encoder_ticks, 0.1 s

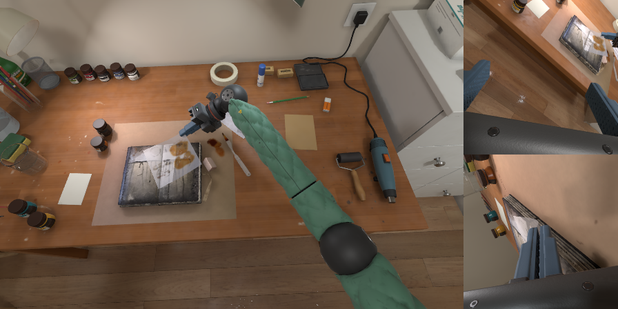R joints 61 30 -17 37 -93 80 14, 1081 -490 41, 43 74 -51, -26 -44 -86, 2. L joints 63 50 -48 117 66 -63 -135, 814 154 279, 63 -54 -56, -40 -84 36, 110. Torso joints 531. Camera 662 -294 696, 33 -33 -89, -74 -68 -2
2742,2388,1850,2464,990,2956,2202,2,2769,2612,1505,3382,2796,1332,507,110,531

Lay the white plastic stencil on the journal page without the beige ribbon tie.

2741,2389,1864,2470,1008,2957,2202,0,2769,2612,1505,3382,2795,1332,507,110,531
